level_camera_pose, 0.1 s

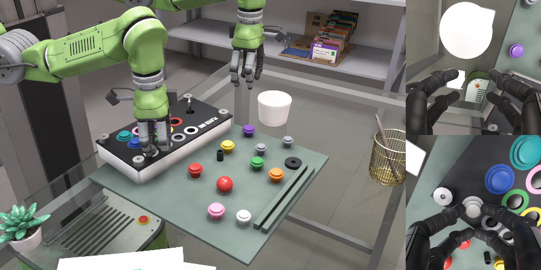R -108 482 690, 4 100 0, 1 0 100, 19, tips 19 -17 146, 18 18 147, -18 6 143, -18 -7 143. L 105 432 922, 0 100 0, -41 0 -91, 40, tips 19 28 147, 18 -28 147, -18 -28 147, -18 28 147. Base. Camera 551, -1 55 84, 100 2 0
R473620423504600500501500600019t500500500i500500500m500500500r500500500 L526608480500600500459500409040t500500500i500500500m500500500r500500500 B500500500

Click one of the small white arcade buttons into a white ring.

R473620422504600500501500600026t500496501i500504500m500504500r500496500 Lm500501500
